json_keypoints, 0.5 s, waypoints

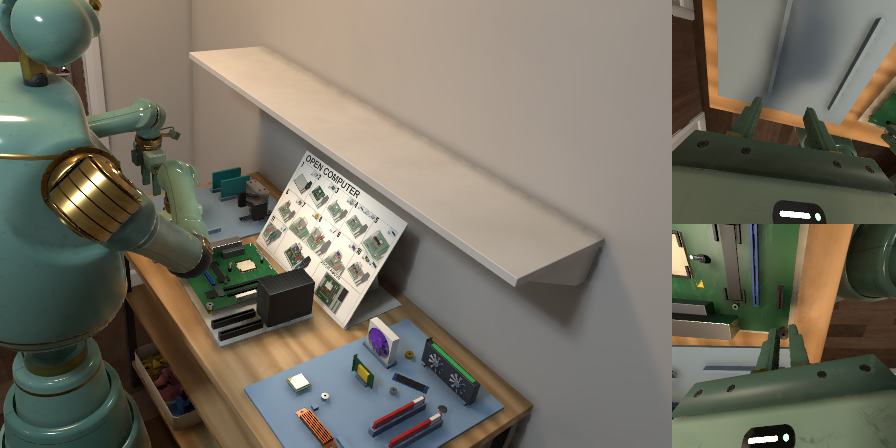R 349 117 73, -1 -1 -100, -98 -21 1, 14. L 384 361 131, 0 0 -100, 0 -100 0, 58. Base. Camera -188 -1030 964, 58 62 -53, 78 -62 11
{"right": {"points": [349.8, 118.5, 192.9, 365.8, 120.8, 72.8, 332.5, 113.7, 73.1]}, "left": {"points": [383.7, 360.1, 251.1, 383.6, 321.6, 131.0, 383.6, 399.4, 131.3]}, "base": [0.0, 0.0, 0.000]}

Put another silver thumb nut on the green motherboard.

{"right": {"points": [351.5, 126.6, 187.5, 360.3, 128.9, 67.5, 340.9, 123.6, 67.6]}, "left": {"points": [383.6, 359.8, 251.1, 383.5, 321.3, 131.0, 383.5, 399.1, 131.2]}, "base": [0.1, 0.2, 0.000]}
